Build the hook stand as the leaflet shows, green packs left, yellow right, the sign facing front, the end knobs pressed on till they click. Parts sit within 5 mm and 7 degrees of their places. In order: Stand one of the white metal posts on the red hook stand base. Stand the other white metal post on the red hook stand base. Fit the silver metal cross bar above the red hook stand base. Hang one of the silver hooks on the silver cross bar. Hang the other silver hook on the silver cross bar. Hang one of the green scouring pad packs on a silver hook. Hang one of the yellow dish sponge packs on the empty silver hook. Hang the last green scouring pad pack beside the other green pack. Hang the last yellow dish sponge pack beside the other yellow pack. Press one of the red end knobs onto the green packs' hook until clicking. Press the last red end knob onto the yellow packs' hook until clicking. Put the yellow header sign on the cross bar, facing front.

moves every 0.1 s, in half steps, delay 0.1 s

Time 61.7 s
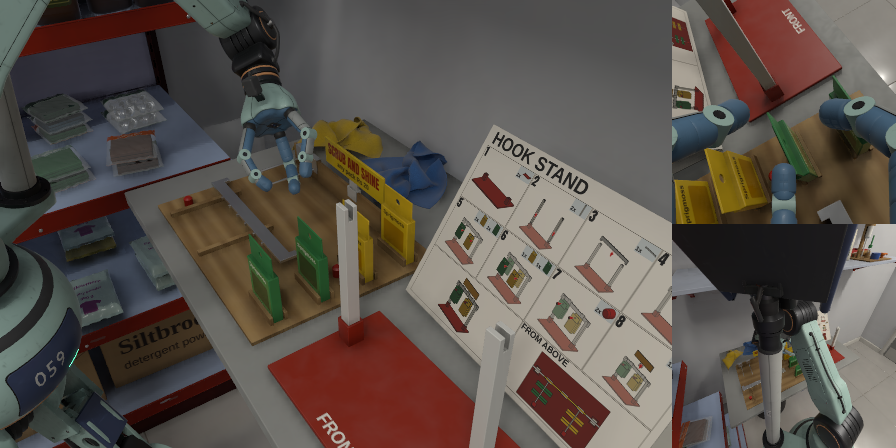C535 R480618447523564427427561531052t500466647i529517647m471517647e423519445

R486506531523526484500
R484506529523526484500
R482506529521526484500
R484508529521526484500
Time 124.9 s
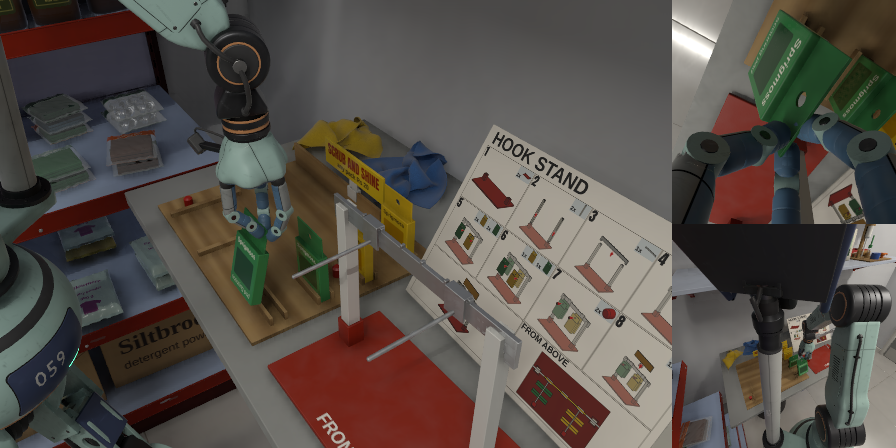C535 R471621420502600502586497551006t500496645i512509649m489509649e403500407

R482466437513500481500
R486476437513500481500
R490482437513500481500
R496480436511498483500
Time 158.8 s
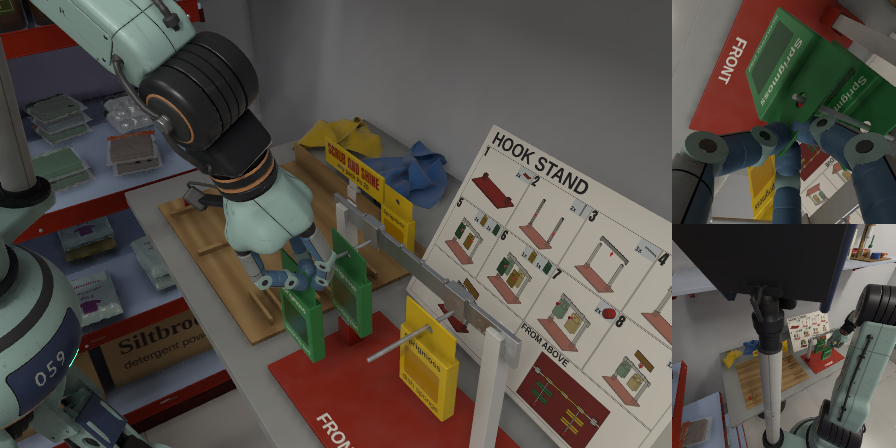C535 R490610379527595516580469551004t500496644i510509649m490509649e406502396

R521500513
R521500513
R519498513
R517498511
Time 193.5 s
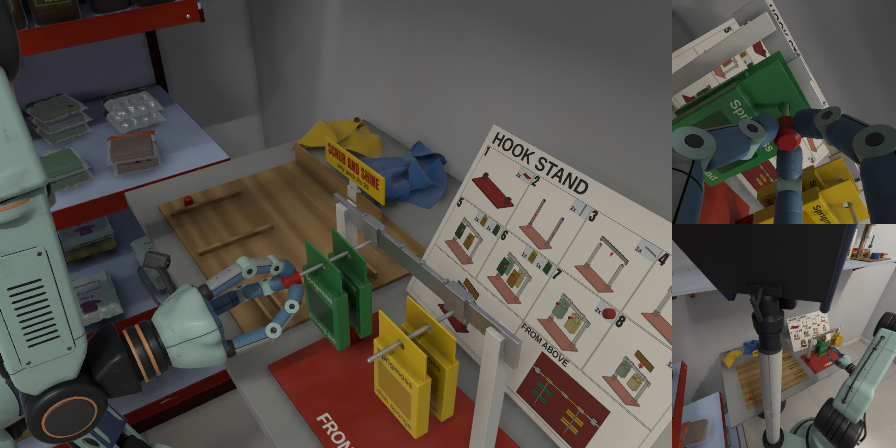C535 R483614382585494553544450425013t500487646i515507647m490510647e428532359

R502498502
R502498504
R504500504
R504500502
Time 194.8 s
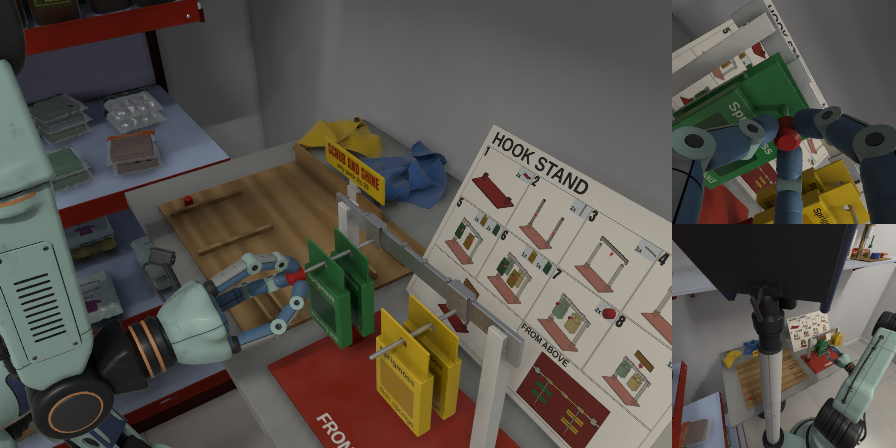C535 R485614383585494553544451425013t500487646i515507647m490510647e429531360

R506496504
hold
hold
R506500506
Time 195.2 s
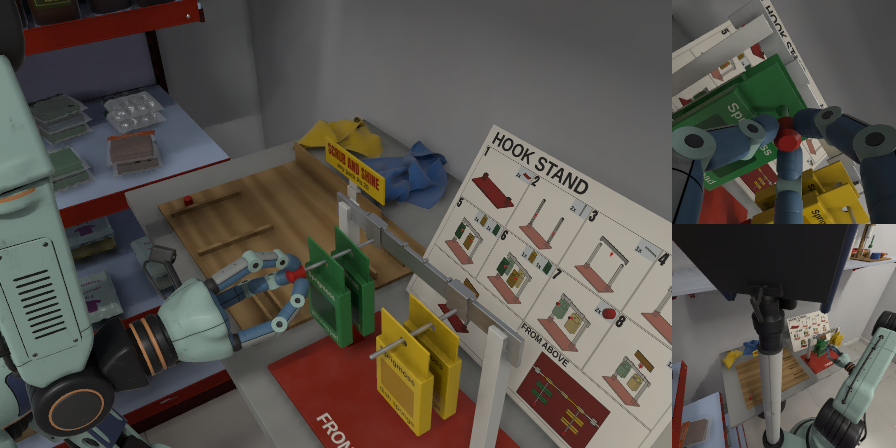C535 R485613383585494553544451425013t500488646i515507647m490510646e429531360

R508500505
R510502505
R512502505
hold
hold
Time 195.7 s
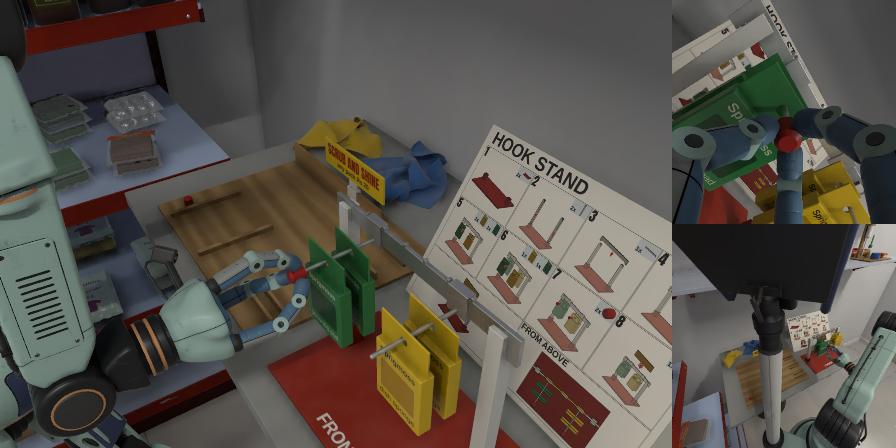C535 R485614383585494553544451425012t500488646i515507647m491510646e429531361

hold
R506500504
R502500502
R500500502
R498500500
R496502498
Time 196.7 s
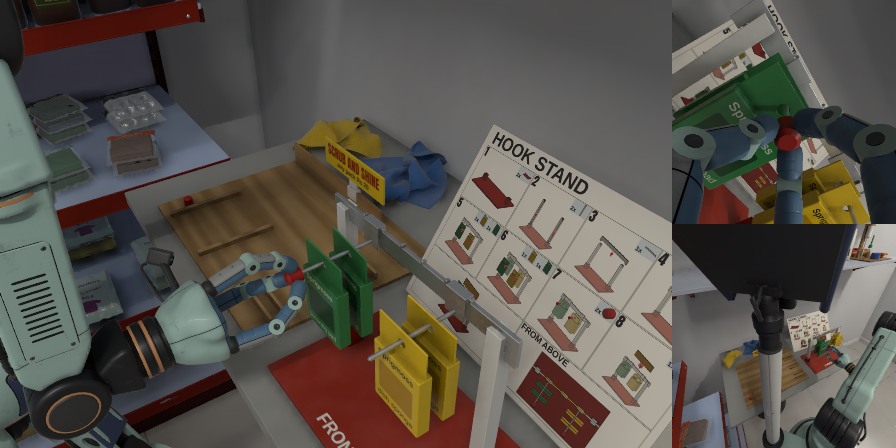C535 R484614383585494553544451425013t500487646i515507647m490510646e428531359

hold
hold
R498500500
R498500498
R498500498
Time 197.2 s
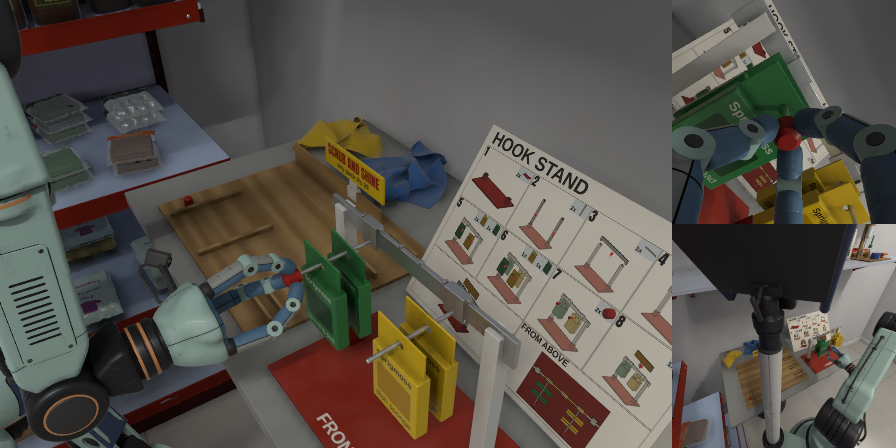C535 R484614382585494553544451425013t500487646i515507647m490510646e428531359

hold
hold
R498502500
R496502498
R496502496
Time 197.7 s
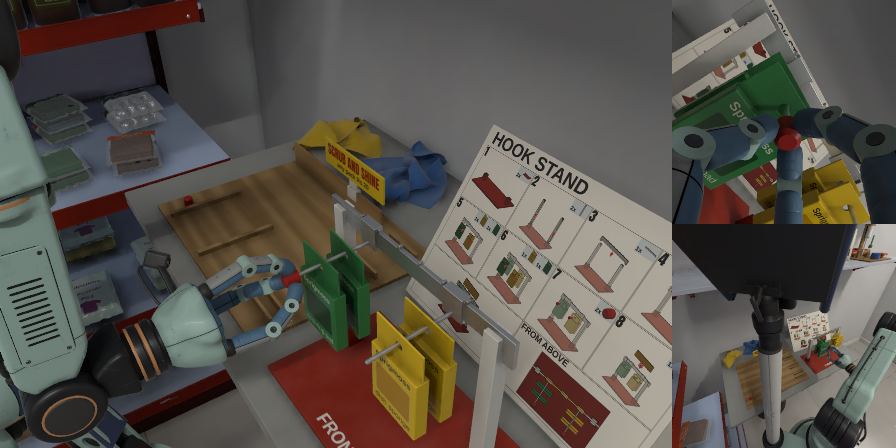C535 R483614382585494553544451425013t500487646i515507647m490510647e428531359

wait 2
R498498498
R502498500
R504498502
R504496504
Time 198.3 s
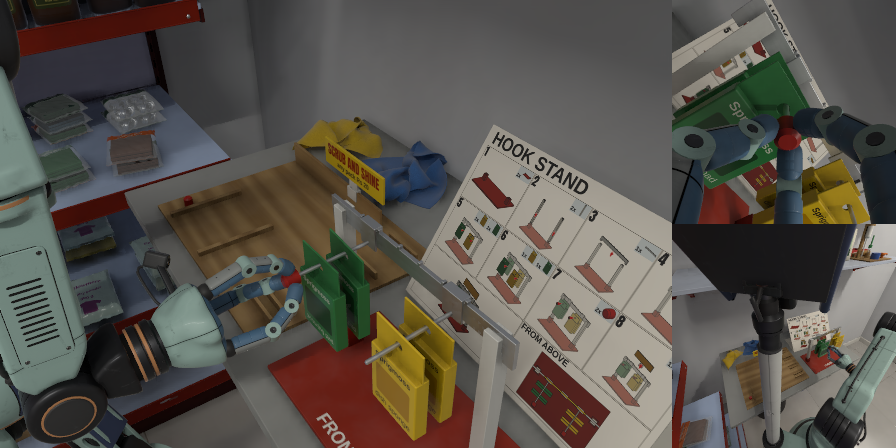C535 R484614382585494553544451425013t500487646i515507647m490510647e428531359

hold
hold
hold
Rt500489500i504502500m493504499
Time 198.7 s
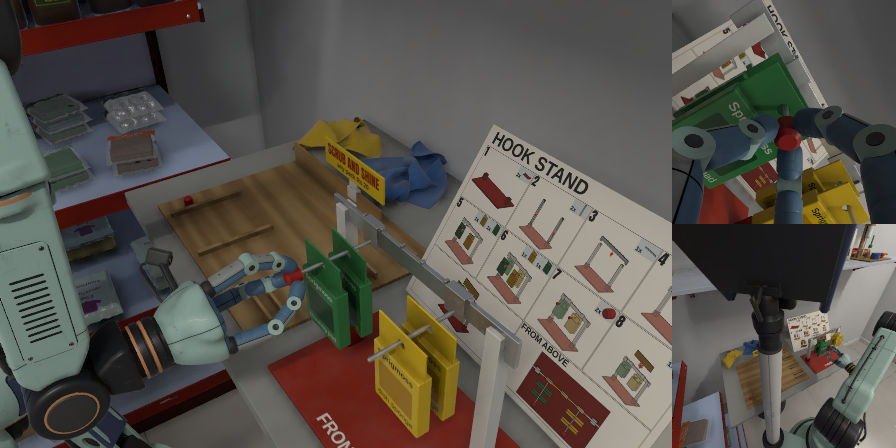C535 R484614382585494553544451425013t500487646i515507647m490510647e428531360

Rt500492498i507504500
Rt500492497i508505500
Rt500494499i504503500m493504500
Rt500497502i499501500m496500501
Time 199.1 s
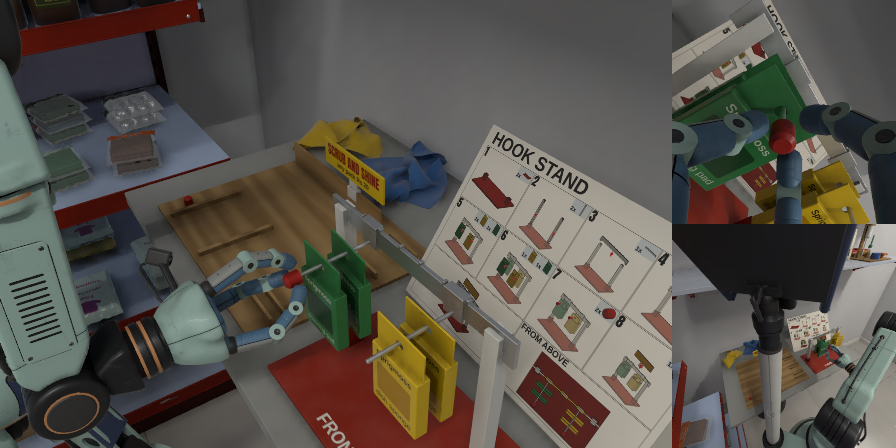C535 R484614382585494553544451425027t500479644i521510647m485513645e428531360

Rt500500503m497498501
hold
hold
Rm500499500
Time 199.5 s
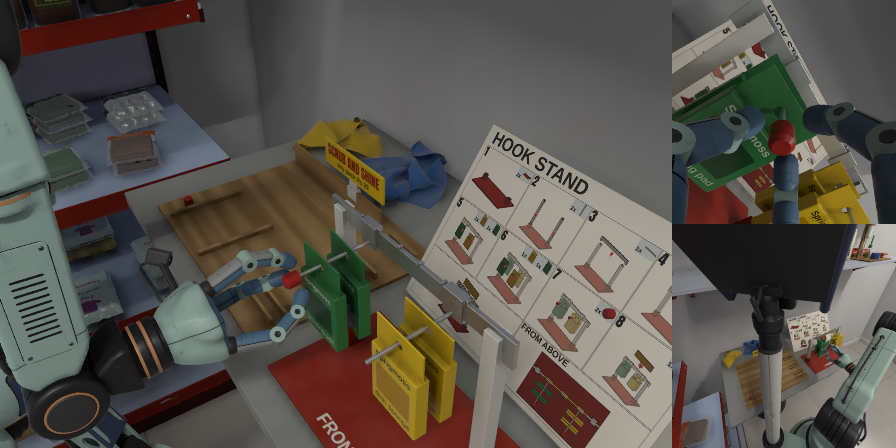C535 R484614382585494553544451425030t500477647i520511647m480512646e428531360

Ri500501499
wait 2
R494502496
R485502493
R473502488
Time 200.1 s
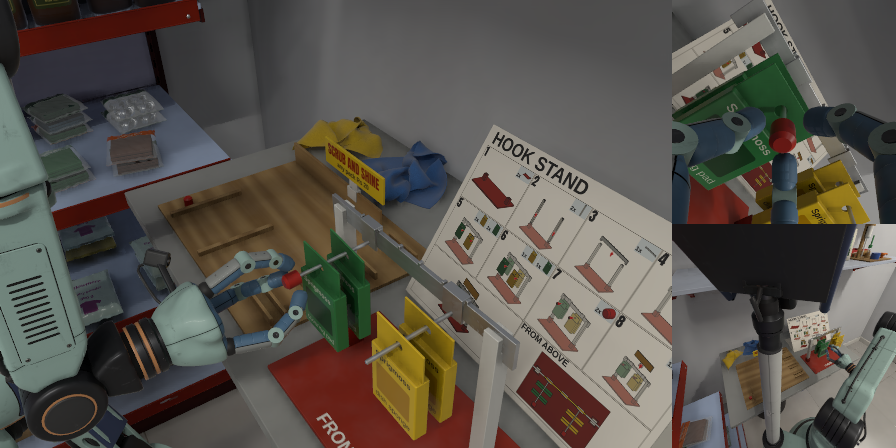C535 R483614382585494553544450425030t500477647i520512646m480512646e428531359

R461504489496496500500
R449510512488484499500
R443514538482474499500
R443516550480470497500
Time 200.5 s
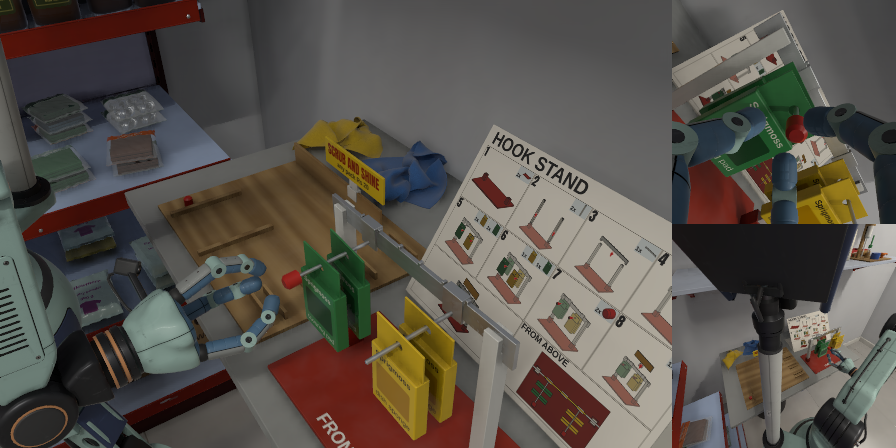C535 R474616383580497559549446431030t500477647i520512646m480512646e424531355

R448514554480468497500
R450514556480466495500
R452512556480466495500
R454512555481466493500
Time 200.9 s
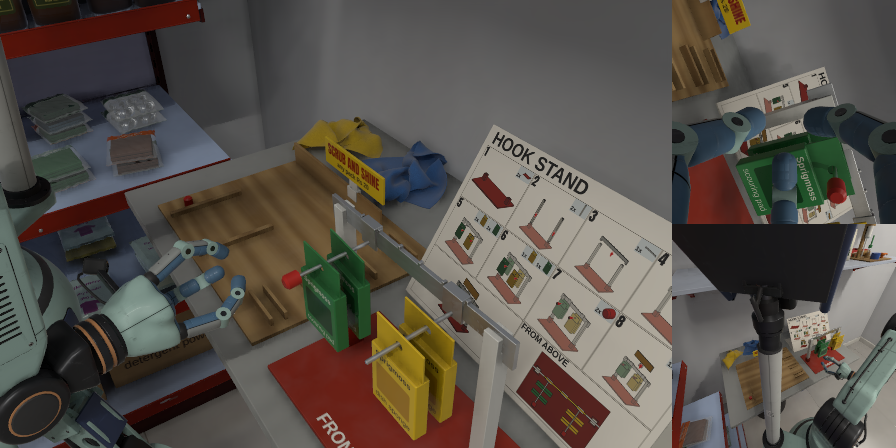C535 R462619395565505576560436453030t500477647i520512646m480512646e422529355

R458512555481464493500
R464510555483464493500
R468508556483464491500
R470510556483466491500
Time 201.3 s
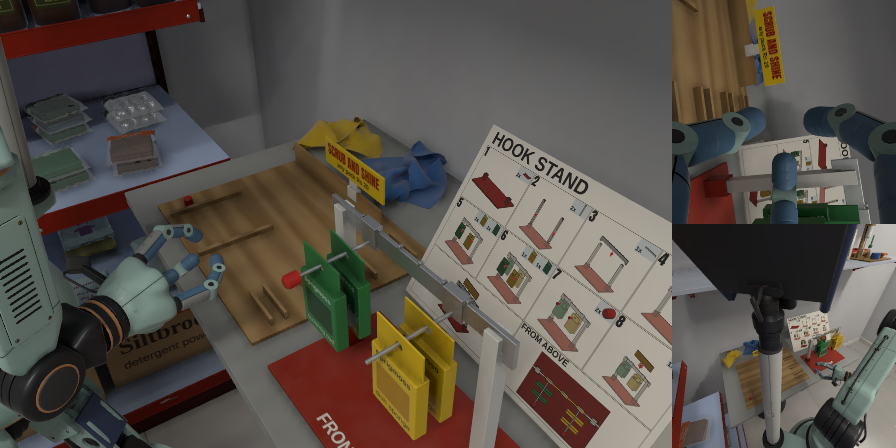C535 R452621407544513589565428478030t500477647i520512646m480512646e424527359

R470510556483466491500
R474510558485466491500
R478508558485466491500
R480508554485466491500
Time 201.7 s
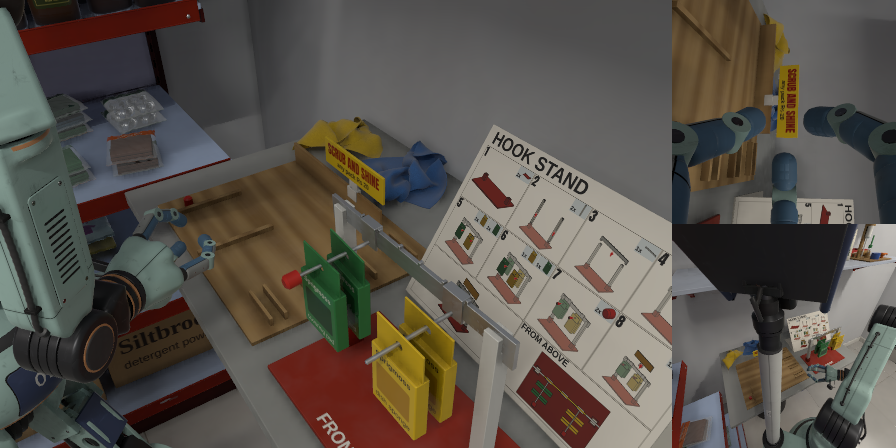C535 R446624420523521595562422502030t500477647i520512646m480512646e427524367

R480510552485464491500
R485508549487464491500
R489508549487466489500
R490508551487466489500
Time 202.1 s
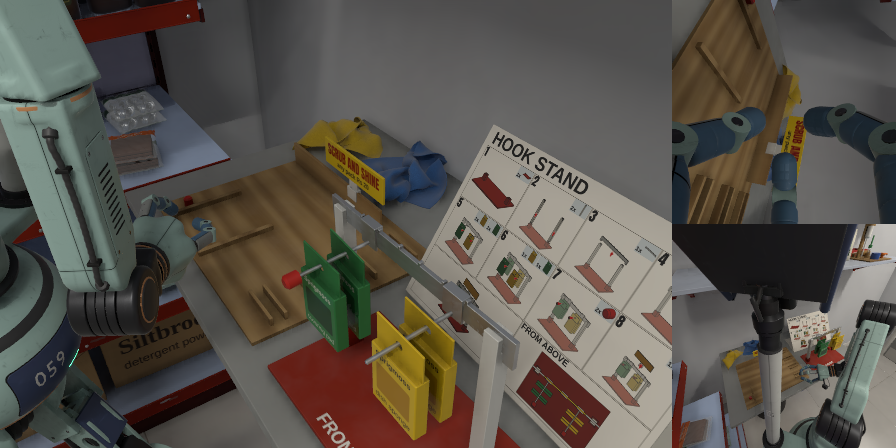C535 R441626432497531595551419529030t500477647i520512646m480512646e431521381

R488508553487466489500
R488508555487466489500
R488510555485466489500
R490512553487468487500
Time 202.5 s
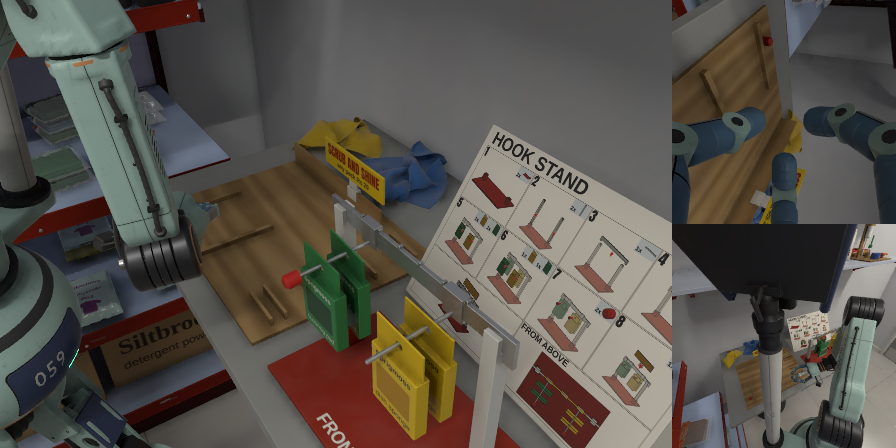C535 R438628442478540589537419545030t500477647i520512646m480512646e432519390

R490514553487468487500
R492512551487468487500
R494510553487468485500
R492510553487468485500
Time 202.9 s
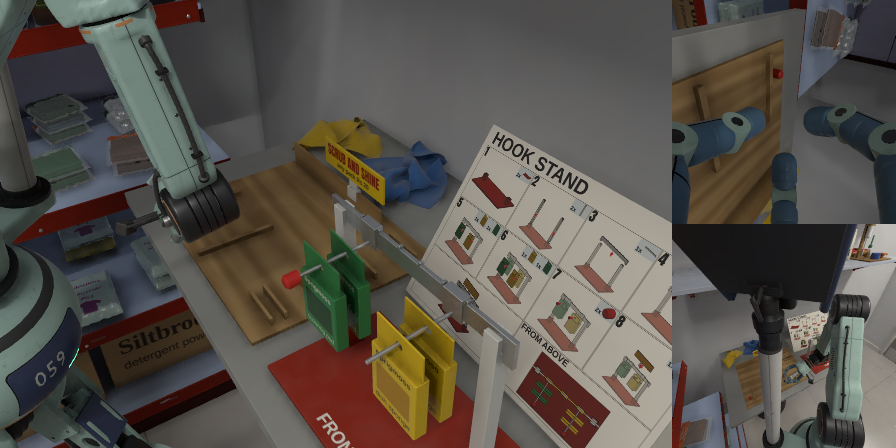C535 R435631453462551577515421560030t500477647i520512646m480512646e432517402

R490508553489468485500
R490508551489470485500
R489508549489470483500
R490508551489470481500
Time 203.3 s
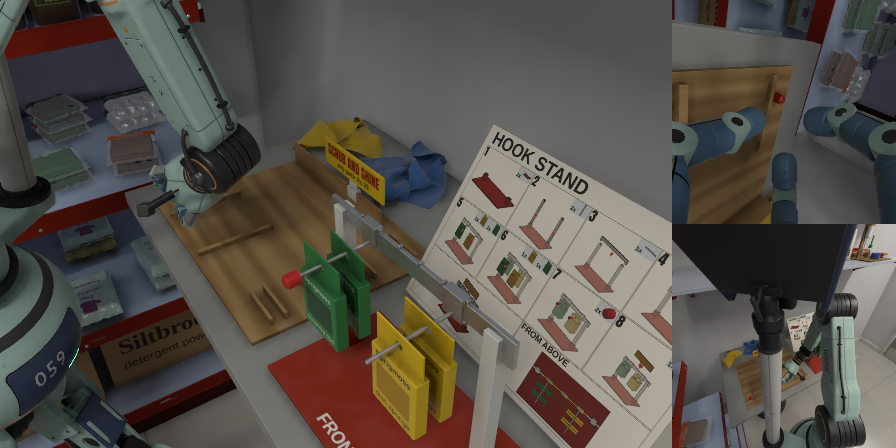C535 R433633464452563562491427567030t500477647i520512646m480512646e430515413

R490508551489470481500
R492506551489470481500
R494506551490470479500
R494506551490472477500
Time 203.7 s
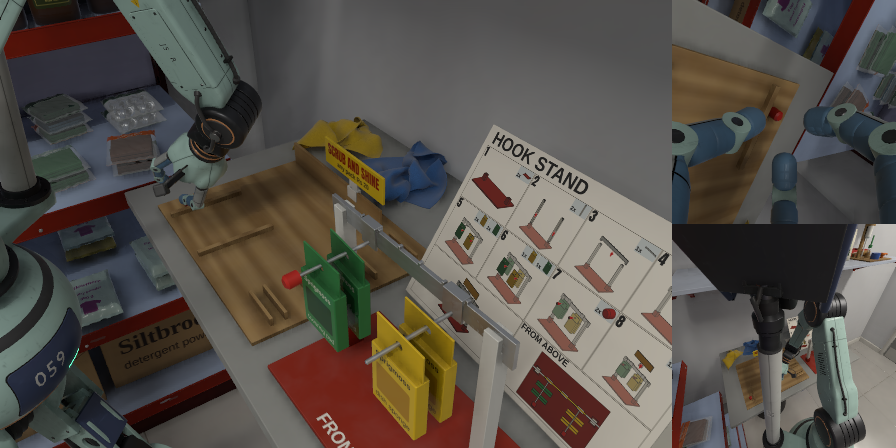C535 R431636476450576542462437568030t500477647i520512646m480512646e425513425

R491506549490472477500
R491506547492472476500
R493508545492472478500
R493510545492472476500
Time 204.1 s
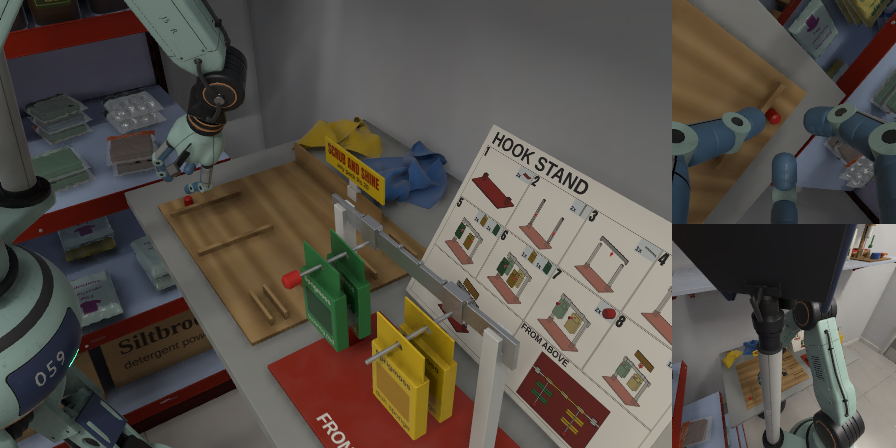C535 R429637486457586527438450560030t500477647i520512646m480512646e421513434

R493510543494472476500
R491510541494470476500
R493512539494472476500
R493514537494472476500
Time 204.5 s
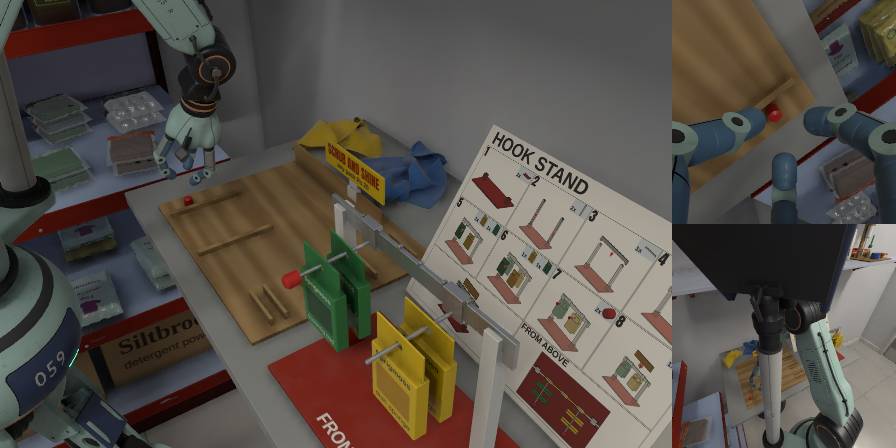C535 R428640494467593515420463548030t500477647i520512646m480512646e417513440

R490514535494470478500
R488516531496470478500
R486516531496470478500
R484516531496470478500
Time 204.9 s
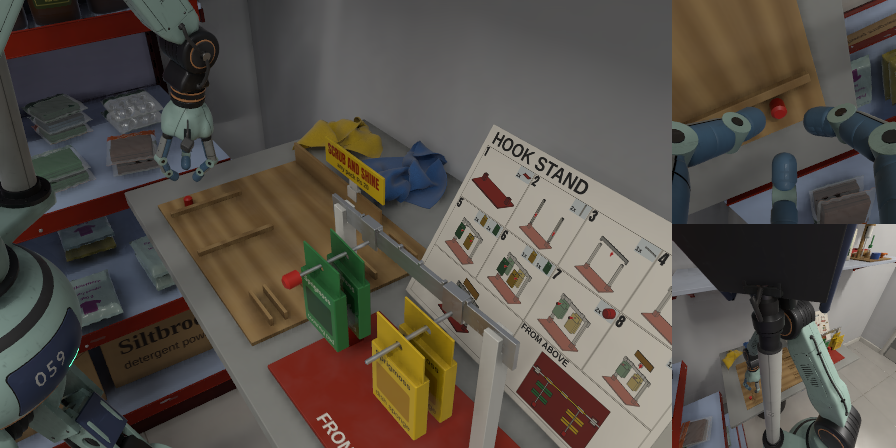C535 R426643501480598506407479530030t500477647i520512646m480512646e414514447

R484516531496470478500
R482518529497468480500
R484520527499470482500
R487532519499478486500
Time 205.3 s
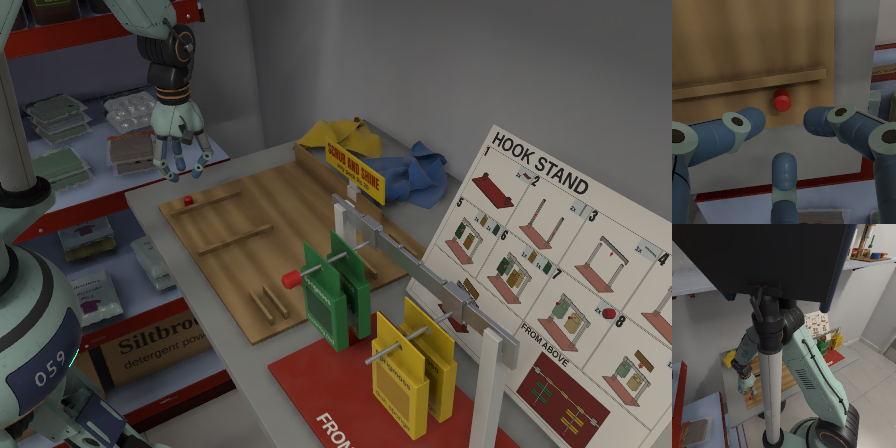C535 R423647507495600500400495507030t500477647i520512646m480512646e409516455

R493542511499486490500
R500538504
R502528500
R502520498
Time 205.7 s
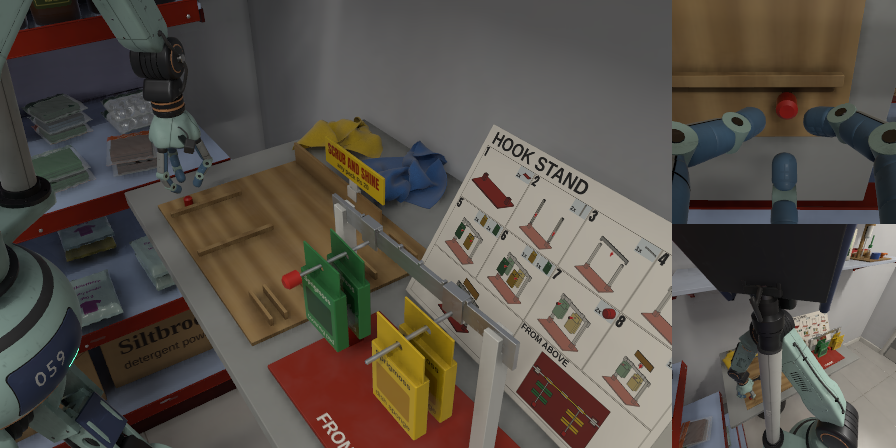C535 R422655509500600500400500498030t500477647i520512646m480512646e409521462

R502510500
hold
R500502500
hold
hold
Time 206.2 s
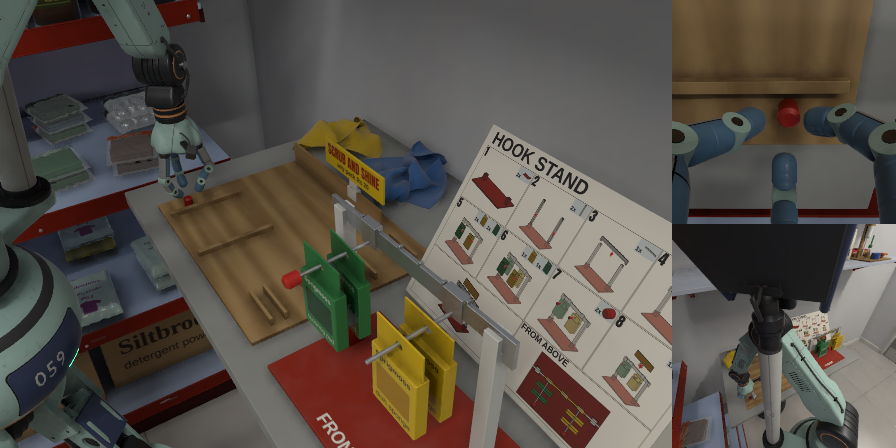C535 R422657509500600500400500499030t500477647i520512646m480512646e409522463

R498508500
R498518500
R498520500
R500518500
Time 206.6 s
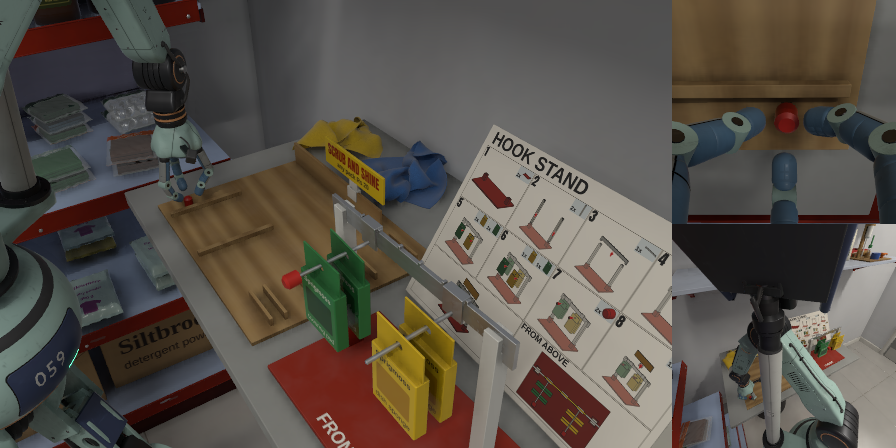C535 R422660509500600500400500499030t500477647i520512646m480512646e410524464

R500518500
R500514502
R500508502
R498506500
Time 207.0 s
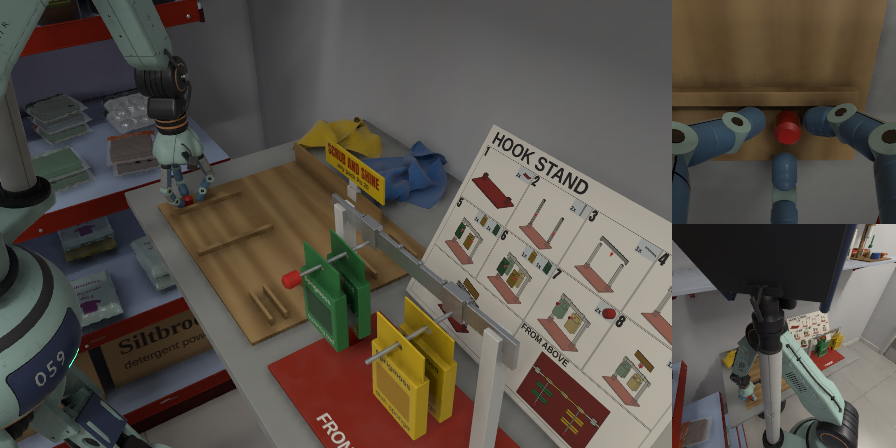C535 R422663510500600500400500499030t500477647i520512646m480512646e410525466

hold
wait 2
R500500498
R498500496
hold
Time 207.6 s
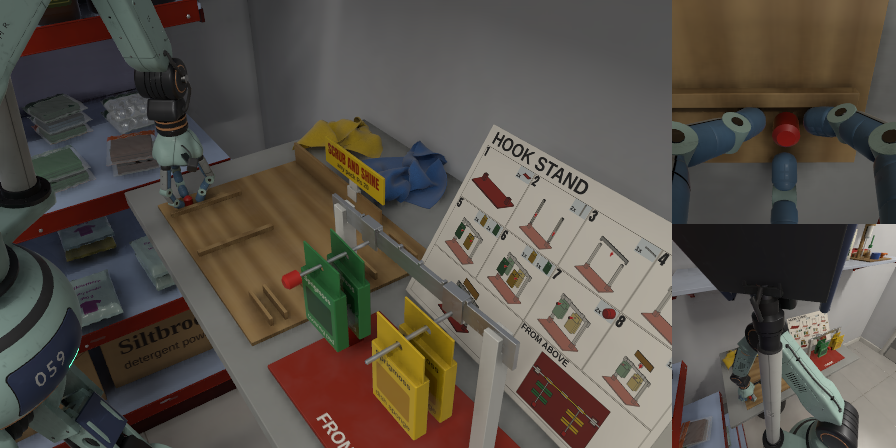C535 R421663509500600500400500499030t500477647i520512646m480512646e410526466

hold
hold
Rt500509500i493496501m507496501
Rt500511500
Rt500508499i493496500m507495500
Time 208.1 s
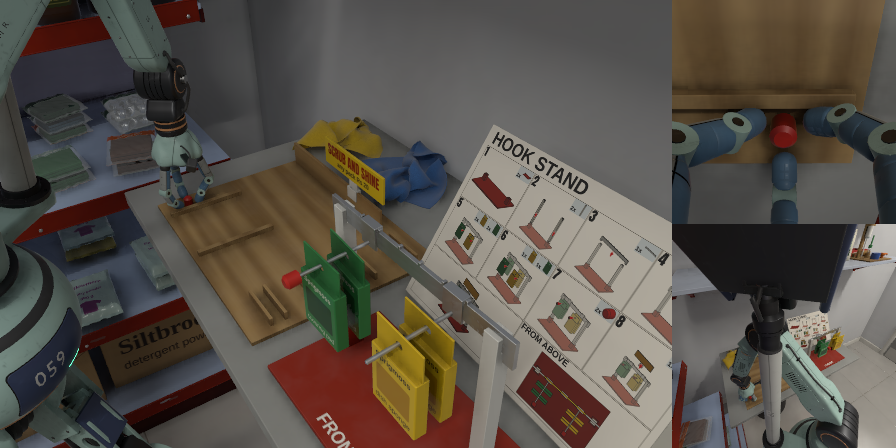C535 R421663509501600500400501499027t500480647i519511647m481511647e410526466

Rt500502499m506496499
Ri495497498m507496498
Ri493496498m510494497
Rt500502500i491495497m511494496
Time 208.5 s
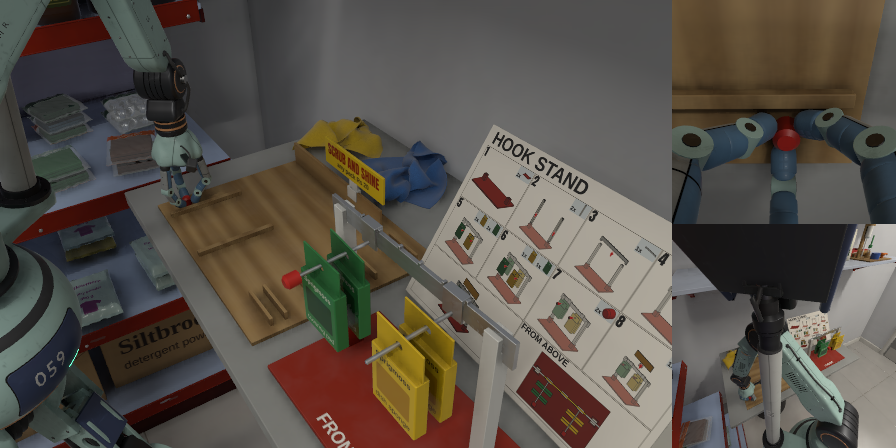C535 R421663509500600500400500499015t500486647i514508647m487507648e410526466

Rt500503499i489496496m513494495
Rt500505498i487497494m514495492
Rt500507498i485498493m514496493
hold
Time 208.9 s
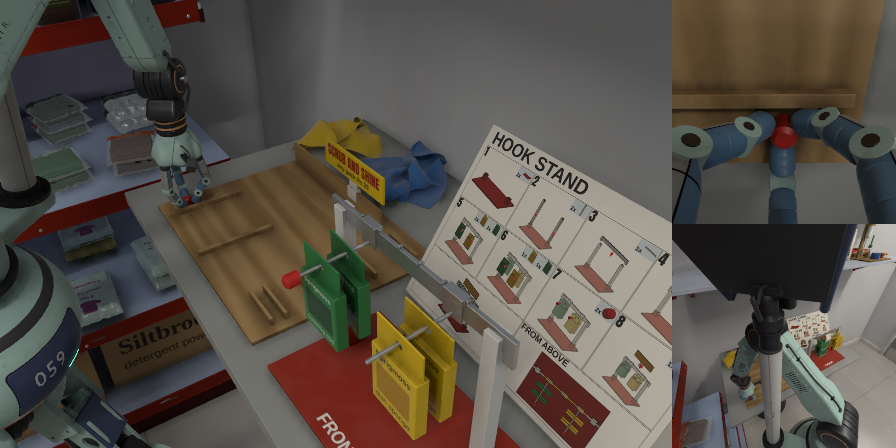C535 R421663509500600500400500499013t500485647i514506648m488506648e410526466

hold
R500500498
R500498498
R500496500
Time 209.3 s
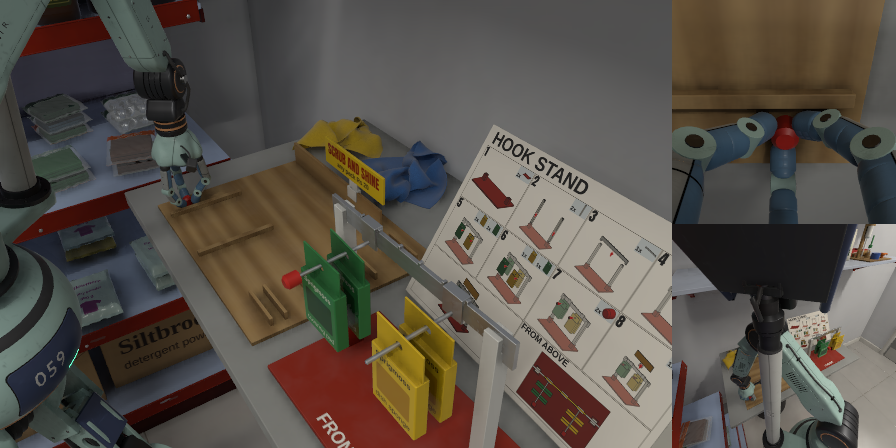C535 R421663509501600500400501499013t500486648i513507648m488506648e410526466

R500494500
R500492500
R500490500
R500488500
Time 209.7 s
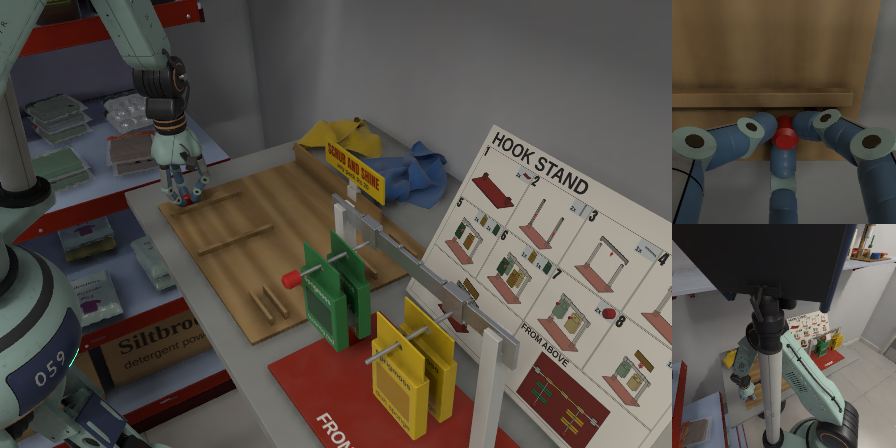C535 R421662509501600500400501499013t500486648i513507648m488506648e410525465

R502484500
R502480500
R500476502
R500482502
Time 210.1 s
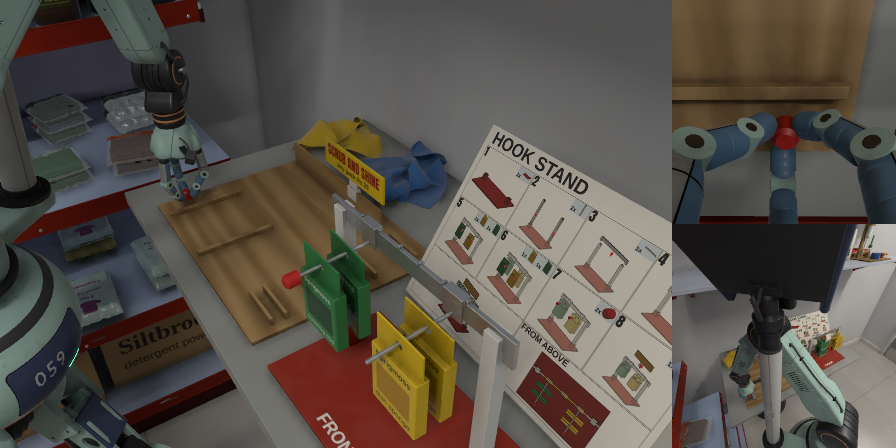C535 R422659509501600500400501499013t500486648i513507648m488506648e409523463

R500490500
R500496500
hold
hold
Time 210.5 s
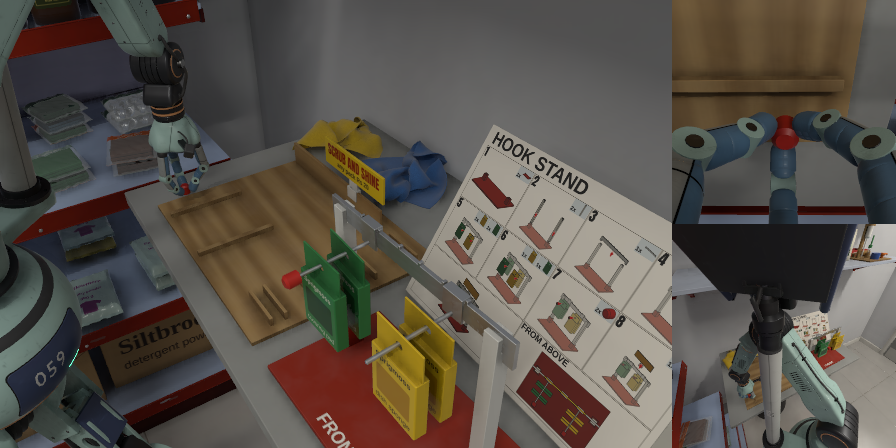C535 R422656509501600500400501499013t500486648i513508648m488506648e409521462

hold
R502480494500502502500
R505462486500506502500
R518464469499516508500
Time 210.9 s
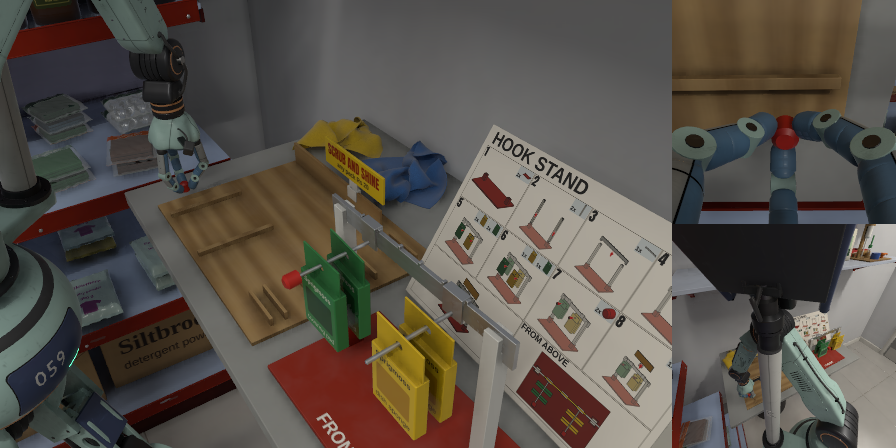C535 R422653508500600500400500500013t500486648i513508648m488506648e408520461

R527478456499528514500
R531484450499534516500
R529484450499534518500
R527486450499532518500
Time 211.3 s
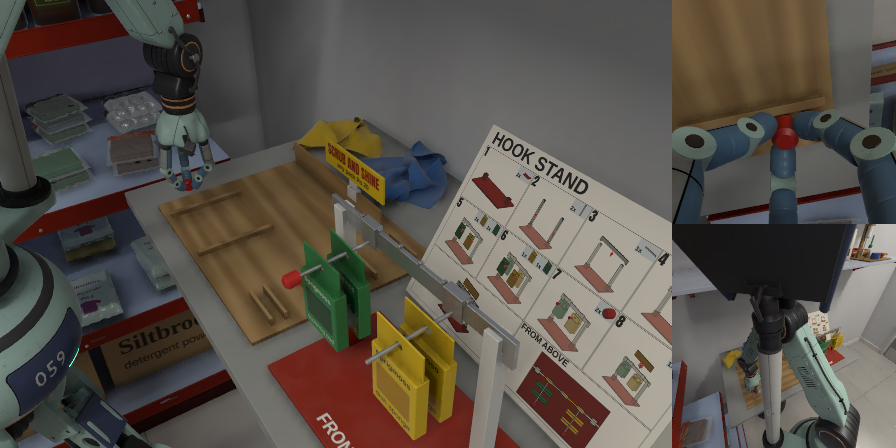C535 R428647497488599501403488523013t500486648i513508648m488506648e413515450

R527488450499534518500
R523486452501534518500
R521486452501534518500
R518486449501534518500
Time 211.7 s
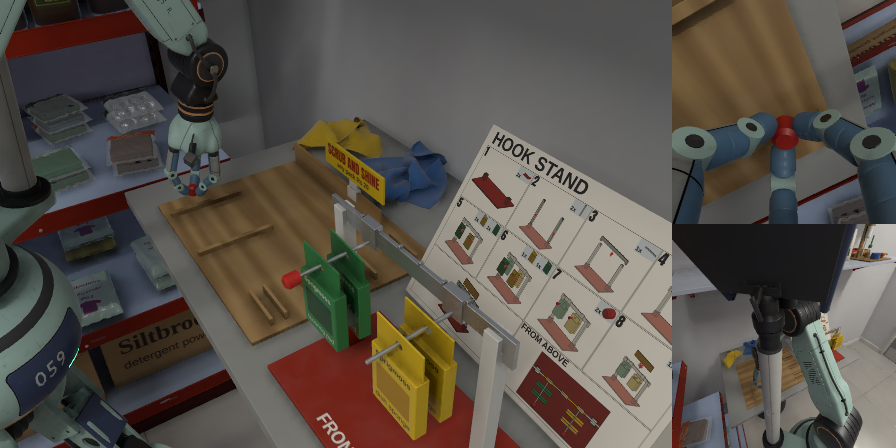C535 R432645488477597506413477544013t500486648i513508648m488506648e416514444

R520488446503532518500
R520488446505532518500
R518488447505532518500
R518488441505534518500
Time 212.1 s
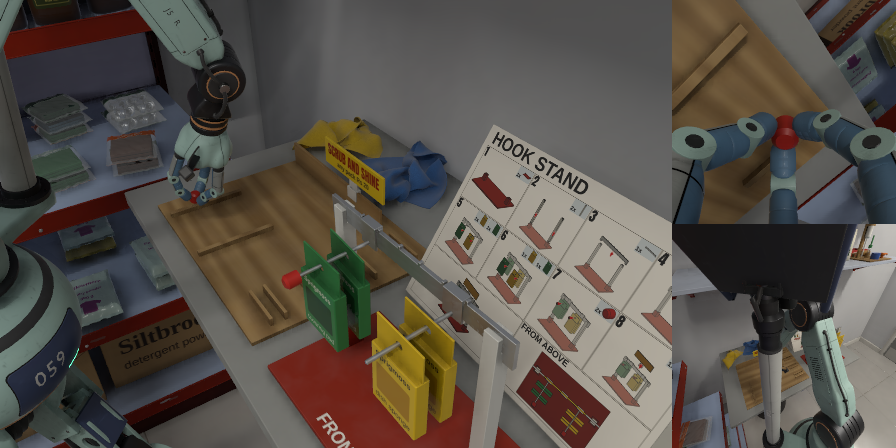C535 R437641476466592517433463565013t500486648i513508648m488506648e421512431

R516490439505534516500
R518492437507534516500
R516494437507532516500
R514492439507532516500
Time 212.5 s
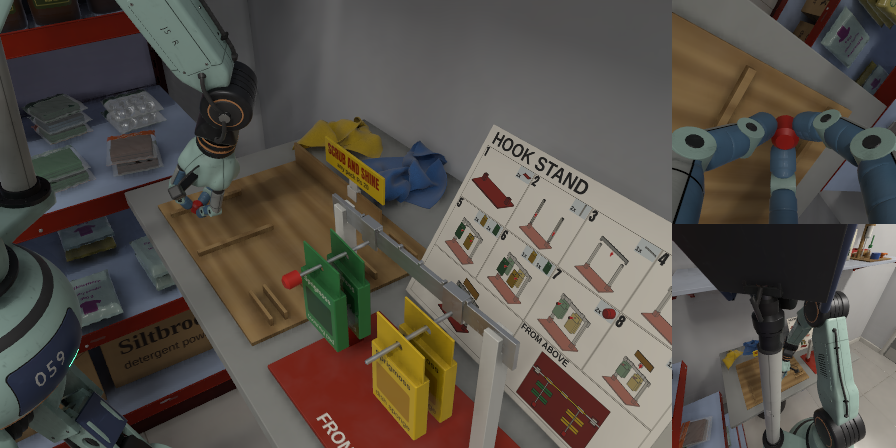C535 R440639463461587531456453576013t500486648i513508648m488506648e424511421

R510488437507534516500
R510488437509534515500
R512488437509532513500
R514490437509532513500
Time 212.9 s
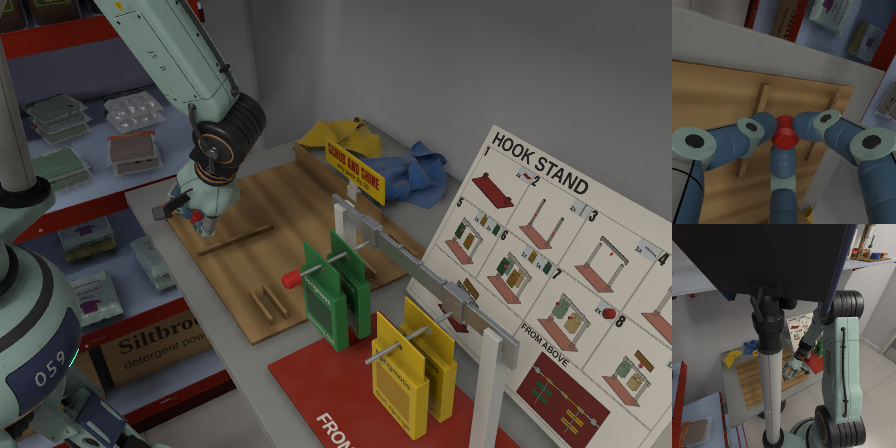C535 R443636449462580547482444581013t500486648i513508648m488506648e425511410

R514490439511532513500
R516492441511534513500
R518492441511534511500
R516488441513534511500
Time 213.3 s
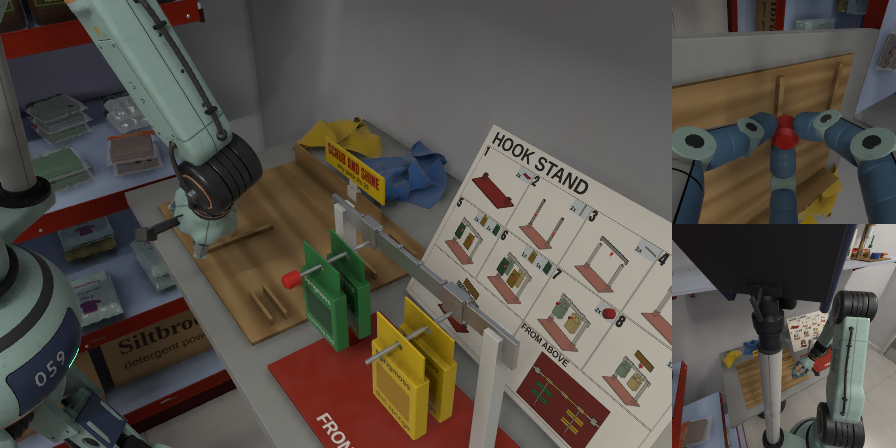C535 R446634438468573561505437578013t500486648i513508648m488506648e426512403

R514486439513534511500
R514486437513532511500
R517488435515532509500
R518490437515532509500
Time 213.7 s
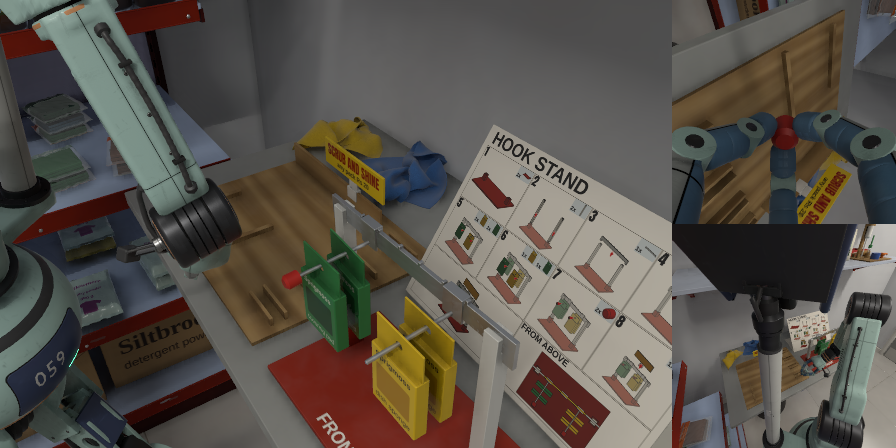C535 R450631423481562576531431565013t500486648i513508648m488506648e426514389

R515490435515534509500
R514490437515534507500
R516490437517534507500
R518490439517532507500
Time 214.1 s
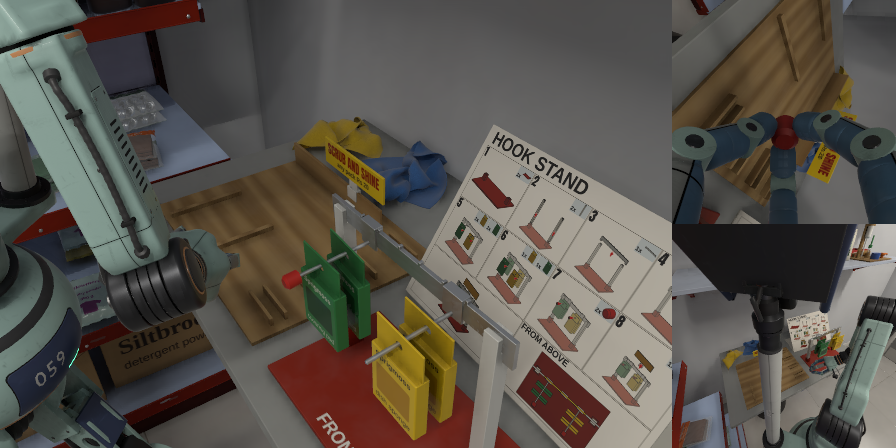C535 R453629411497554584548427549013t500486648i513508648m488506648e425516381

R522490436517534507500
R521492434517534507500
R523494432519534507500
R525494434518532505500
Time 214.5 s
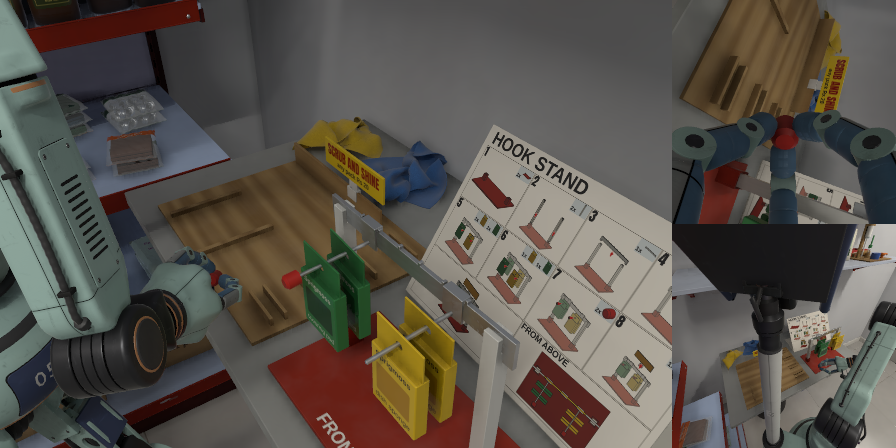C535 R459626397516543589561425525013t500486648i513508648m488506648e424520370

R528492436518532505500
R526490438518534505500
R526490440518534505500
R534490441520532503500
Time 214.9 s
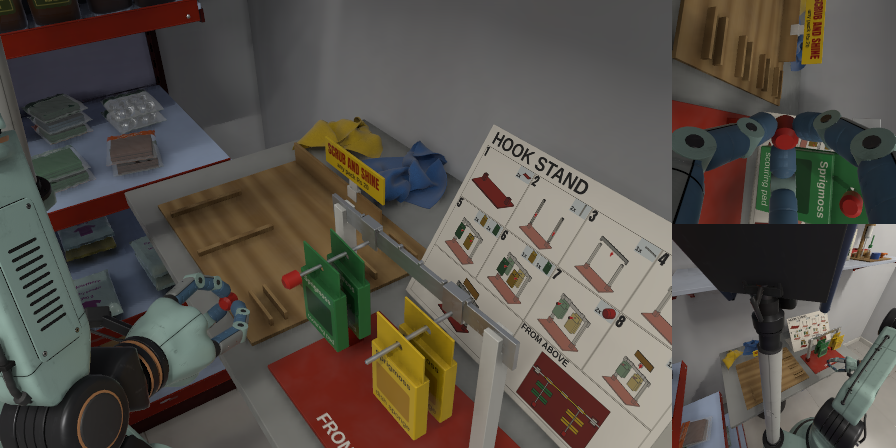C535 R466624381539530587568426496013t500486648i513508648m488506648e421526358

R542490439520532503500
R548492439520532503500
R548490439522534502500
R548488443524532502500
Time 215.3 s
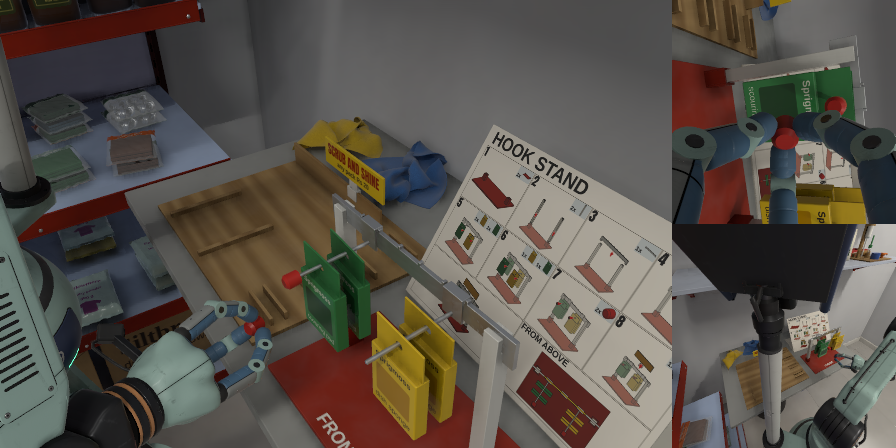C535 R475621370556520581566430472013t500486648i513508648m488506648e421530353

R546488447524530502500
R549488450524530500500
R551486454526532500500
R551484452526530498500
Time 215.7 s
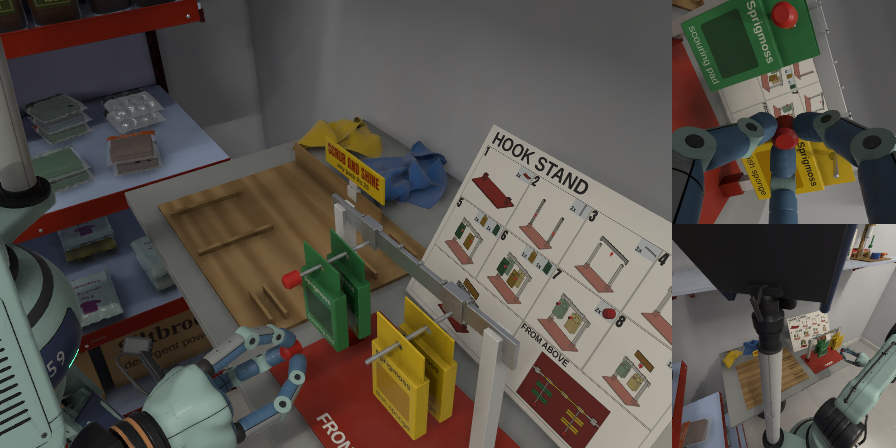C535 R486618358572507569558439446013t500486648i513508648m488506648e422535349

R549486454526528498500
R544488463520522499500
R536492475514516499500
R527494490508510497500
